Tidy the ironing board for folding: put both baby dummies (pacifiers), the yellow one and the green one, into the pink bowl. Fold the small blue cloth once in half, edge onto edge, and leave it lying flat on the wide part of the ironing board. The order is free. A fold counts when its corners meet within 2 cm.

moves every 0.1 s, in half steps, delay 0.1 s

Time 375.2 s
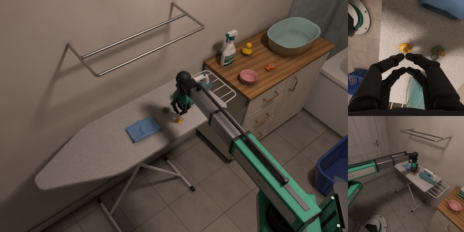C549 R518839554500600500421500561000t518491646i518506646m482507647r482494648e531777532

Rt500505500
Rt500503499i500496498m500494498r500506497
Rt500507497i500489495m500487495r500512494
Rt500507496i500488494m500487494r500513494
R497500497t500499498i500498497m500497497r500503497
Rt500488500i500512500m500511499r500489499
Rt500482501i500520501m500519500r500480500
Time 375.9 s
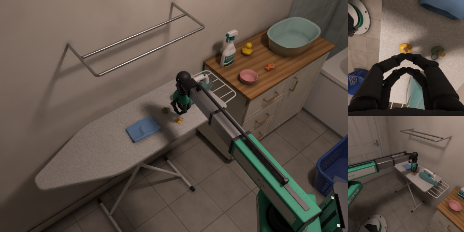C549 R518839554500600500420500561000t518492646i518505645m482507646r482494646e531777532

R500500498t500485501i500519502
hold
Ri500505500
Rr500499500
hold
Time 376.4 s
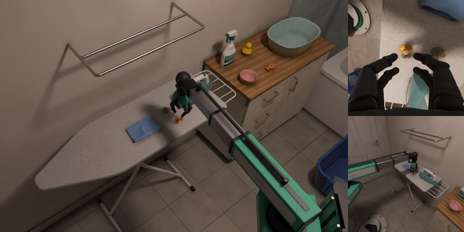C549 R518839553500600500421500561034t518475647i518525647m482525647r482475647e531777532

R500502500
R500512502e500512500
R500530502e498528500
R500544500e500542500
R500548500e500544498
R500542500e500542498
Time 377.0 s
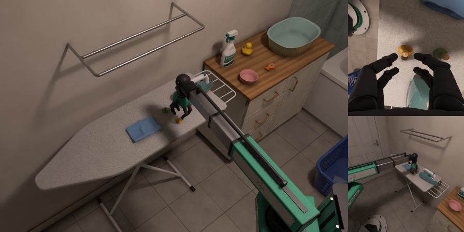C549 R518846554500600500421500561034t518475647i518525647m482525647r482475647e531786532

R500530500e500530500
hold
hold
hold
hold
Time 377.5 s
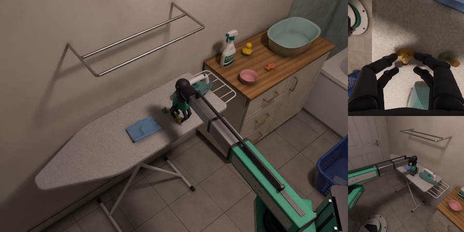C549 R518851554500600500421500561034t518475647i518525647m482525647r482475647e531789532

Rt500502500i500498500m500498500r500502500
R502500501t500505500i500495500m500494500r500506500
Rt500505500i500495500
Rt500505500i500495500m500494500r500506500
Rt500505500i500495500m500494500r500506500
Rt500505500i500495500m500494500r500506500
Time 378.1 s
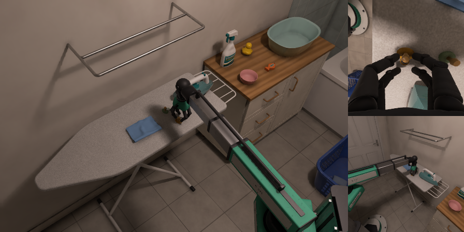C549 R518851554500600500421500561023t518481647i518520647m482519647r482481647e531789532

Rt500505500i500495500m500494500r500506500
Rt500505500i500494500m500494500r500506500
Rt500505500i500494500m500494500r500506500
Rt500500499i500499500m500494500r500506500
Rt500499499i500500499m500494499r500506499
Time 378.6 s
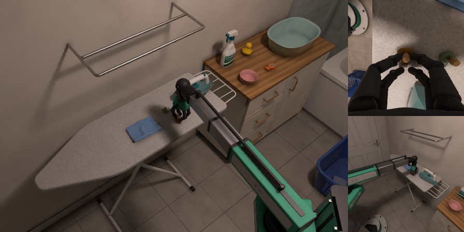C549 R518851554500600500421500561010t518488647i518513647m482510647r482490647e531789532

Rt500503499i500496498m500497498r500503498
Rt500507498i500490496m500493496r500507496
Rt500510497i500486495m500490495r500511495
Rt500504499i500493498m500494498r500506498
Rr500505498
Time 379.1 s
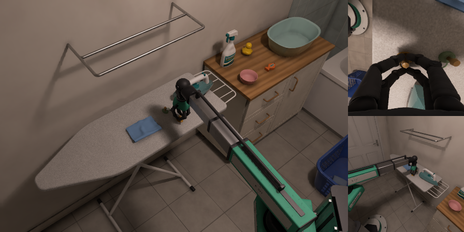C549 R518851554500600500421500561000t518493645i518506644m482506645r482494646e531789532

Rt500501502i500500503m500498501r500502501
hold
Rt500494501i500507501m500507500r500493500
Rt500488500i500513500m500513500r500487500
hold
Rm500509500r500491500
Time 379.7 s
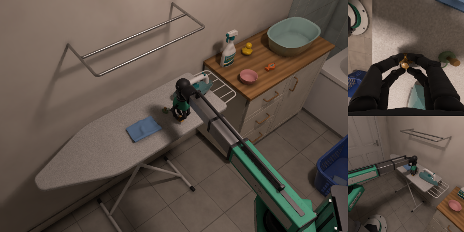C549 R518851554500600500421500561014t518484647i518514647m482514647r482486647e531789532

hold
hold
hold
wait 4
R503500503
R504500509
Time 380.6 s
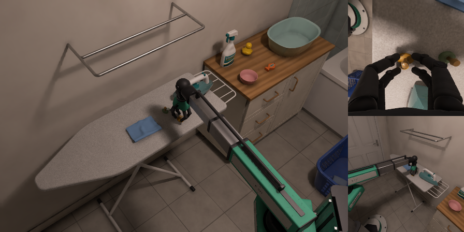C549 R519851554500600500421500561023t518480647i518520647m482520647r482480647e531789532

R505500511
R504500509
R506500507
hold
hold
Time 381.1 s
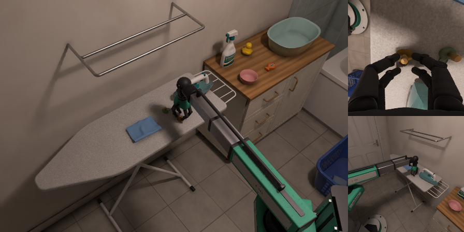C549 R520851556500600500421500561023t518480647i518520647m482520647r482480647e532789534

hold
R505500503
R509500504
hold
hold
hold
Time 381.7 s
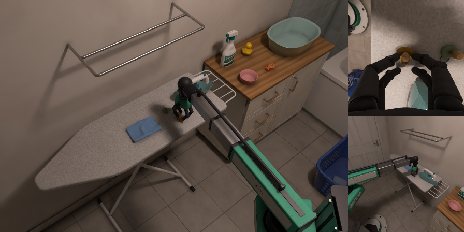C549 R521851557500600500420500561023t518480647i518520647m482520647r482480647e533789535

Rt500506500i500494500m500495500r500505500
hold
Rt500506500i500494500m500495500r500505500
Rt500506500i500494500m500495500r500505500
Rt500501500i500499500m500495500r500505500
Ri500499499m500495500r500505500
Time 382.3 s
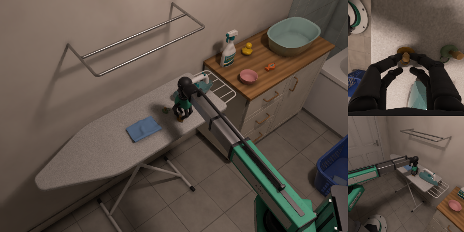C549 R521851557500600500421500561011t518487647i518514648m482514647r482486647e533789535

Rm500495500r500505500
Rm500495500r500505500
Rm500495500r500505500
Rt500503499i500498499m500498499r500502499
Rt500504498i500496498m500497498r500503498
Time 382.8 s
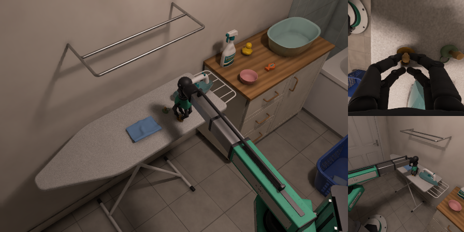C549 R521851557500600500421500561011t518487647i518514647m482507647r482493647e533789535

Rt500504499i500495499
hold
hold
R500494500
R500482502e500482500
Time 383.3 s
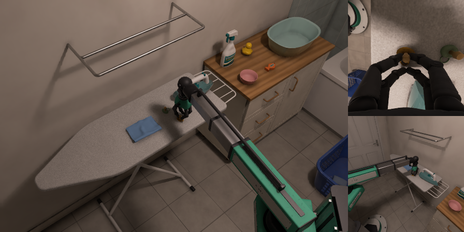C549 R521851557500600500421500561009t518488647i518513647m482507646r482493646e533789535

R500466500e500468500
R500456500e500458500
R500458500e500458500
R500468500e500468500
hold
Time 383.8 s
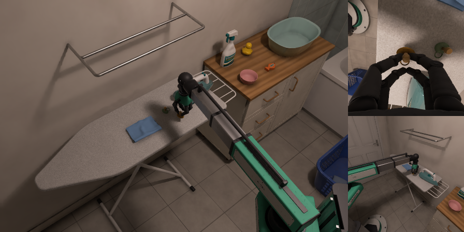C549 R521841557500600500421500561009t518488647i518513647m482507646r482493646e533779535

R500498500
hold
hold
hold
R521500487
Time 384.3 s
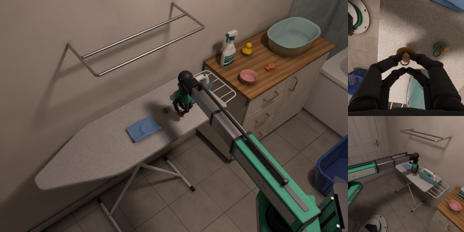C549 R521840557500600500421500561009t518488647i518513647m482507646r482493646e533779535

R546500477
R571498481
R589500493
R598500513
R598500530
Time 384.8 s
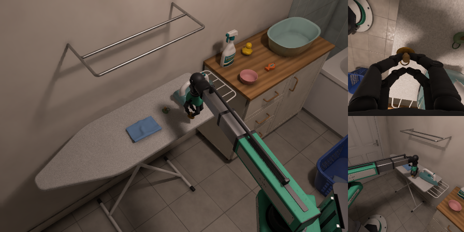C549 R544840556499600500420499561009t518488647i518513647m482507646r482493646e551779532

R593500543
R588500551
R584500558
R581500563
R578500566
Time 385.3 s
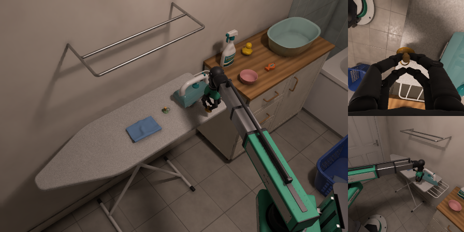C549 R565840569499600500420500561009t518488647i518513647m482507646r482493646e572779545

R576500568
R577500570
R575500572
R571500573
R569500574
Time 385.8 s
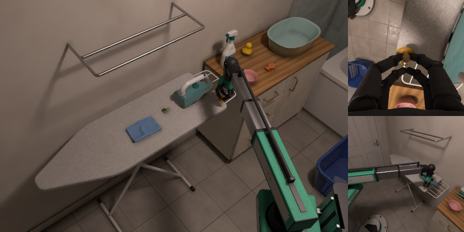C549 R586840589499600500420500561009t518488647i518513647m482507646r482493646e590779564

R570500576
R568500576
R566500577
R566500579
R565500581
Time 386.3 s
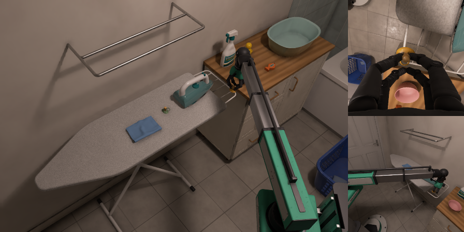C549 R604840610499600500420500561009t518488647i518513647m482507646r482493646e606779585

R564500579
R563500579
R563500581
R561500582
R561500580
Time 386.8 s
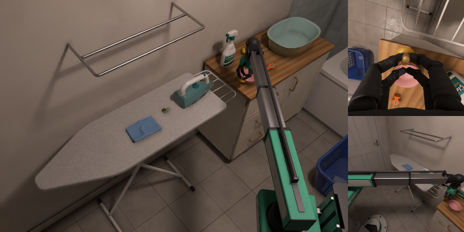C549 R623840635499600500420500561009t518488647i518513647m482507646r482493646e621779608

R550500568
R539500552
R525498535
R515500521
R507500511
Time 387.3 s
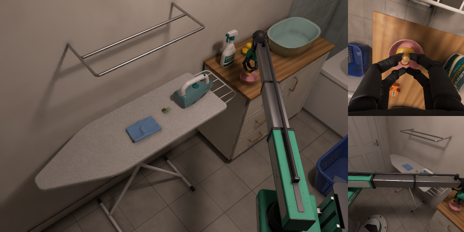C549 R631840646500600500420500561009t518488647i518513647m482507646r482493646e630779621

R503500505
hold
hold
hold
R500504500
R500516500e498516499
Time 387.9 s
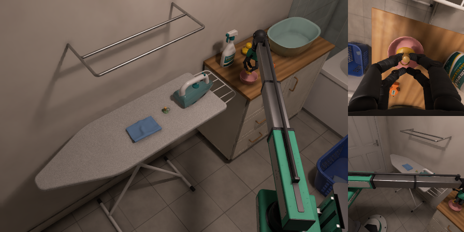C549 R632841646500600500421500561009t518488647i518513647m482507646r482493646e630779621

R500532500e498532499
R500548500e498540500
R500556500e500544500
R500558500e500544500
R500556500e500544500
